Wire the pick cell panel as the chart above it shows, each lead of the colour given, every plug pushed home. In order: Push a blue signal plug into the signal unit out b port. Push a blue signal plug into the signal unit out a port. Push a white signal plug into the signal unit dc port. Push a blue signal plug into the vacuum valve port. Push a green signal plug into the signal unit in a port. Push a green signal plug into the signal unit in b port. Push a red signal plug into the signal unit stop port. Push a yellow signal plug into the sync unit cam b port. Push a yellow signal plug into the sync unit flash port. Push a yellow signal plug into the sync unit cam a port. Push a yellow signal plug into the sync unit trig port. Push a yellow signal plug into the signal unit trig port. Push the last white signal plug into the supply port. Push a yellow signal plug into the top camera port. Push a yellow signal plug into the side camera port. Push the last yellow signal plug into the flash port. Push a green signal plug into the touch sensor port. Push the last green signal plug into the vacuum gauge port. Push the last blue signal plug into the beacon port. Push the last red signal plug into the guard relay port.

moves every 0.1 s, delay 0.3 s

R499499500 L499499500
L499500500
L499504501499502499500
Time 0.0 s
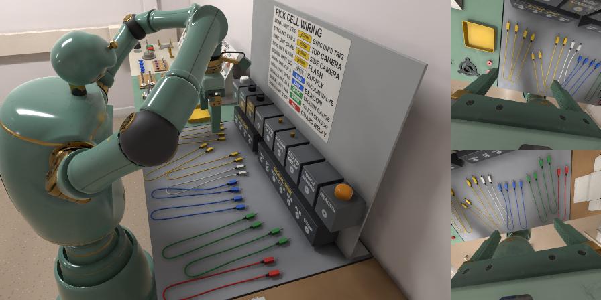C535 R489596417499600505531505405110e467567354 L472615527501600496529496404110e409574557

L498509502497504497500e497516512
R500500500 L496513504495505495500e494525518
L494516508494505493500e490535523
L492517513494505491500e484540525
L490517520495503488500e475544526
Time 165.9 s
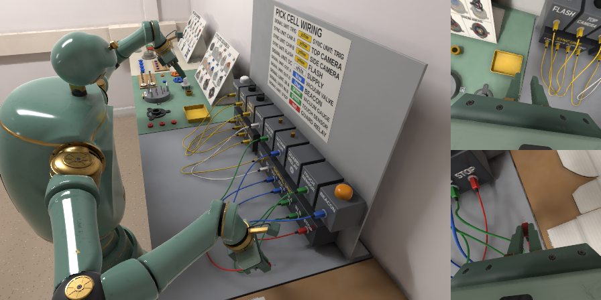C535 R524665363549586513519504402012e443615311 L452625560549587510526497404022e369613576

R502452522500499500500e524495511
R505468538500497500500e532494517
R507483550500495500500e538495523
R507495556500495500500
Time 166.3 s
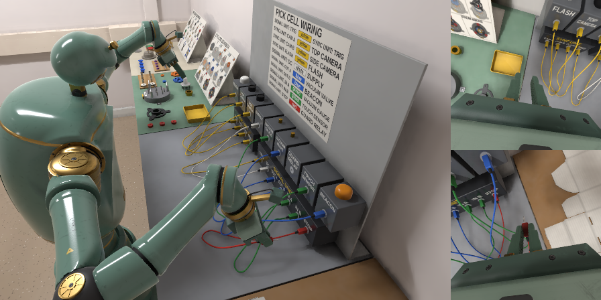C535 R524643367548586513520504402012e448613313 L452625560549587510527497404022e369612576

R507500557500495499500
R506502557501495499500
R506502557501495500500
R507503557500496500500
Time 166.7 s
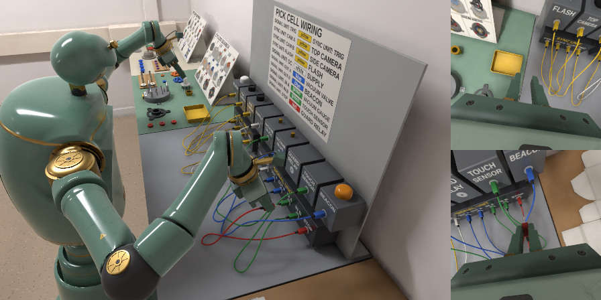C535 R527639387547587515525503403012e460612322 L452625560549587510527497404022e369612576

R510505555500496499500
R515507543501497499500
R520509531
R520506518
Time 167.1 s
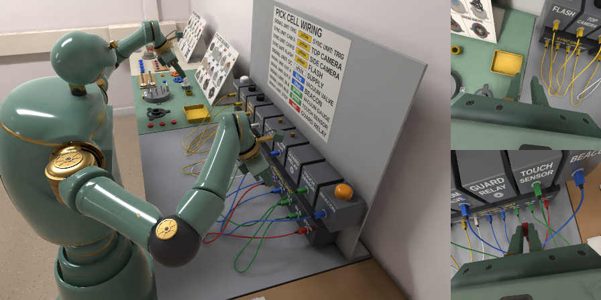C535 R530641411546587518531503405012e475611338 L452625560549587511527497404022e369612576

R517503509
R509500503
R503499500
hold
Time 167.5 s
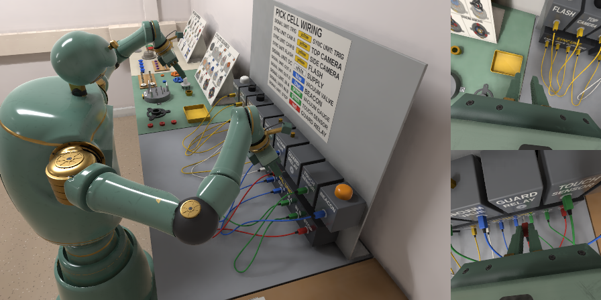C535 R539644423546586520533504406012e483613352 L452625560549587510526497404022e369612576

hold
R503499500
R507499501500500501500
R508499502
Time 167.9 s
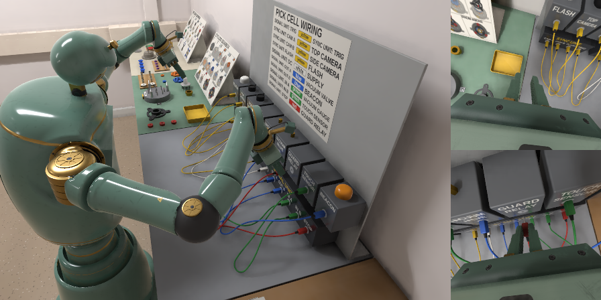C535 R540644423547586520533504406012e484613352 L452625560549587510526497404022e369612576

R508499503
R510499503
R512499503
R511499503500500499500
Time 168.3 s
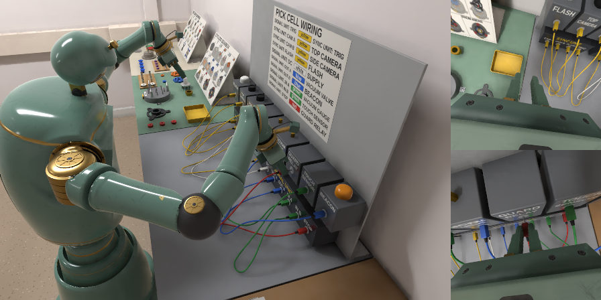C535 R542644424546587520533504406012e484613354 L452625560549587510527497404022e369612576

R509499502
R502499500
R499499498
R498499499
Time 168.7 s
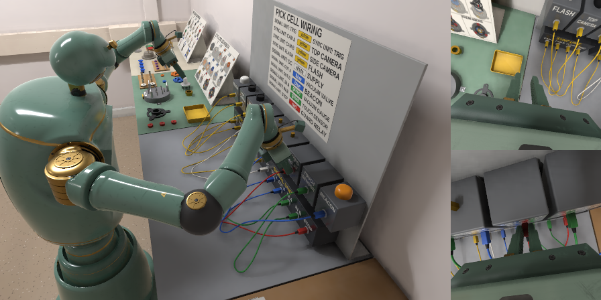C535 R545644425544587520534504406012e485614357 L452625560549587510526497404022e369612576

R498499499
hold
hold
R498499499500500500515
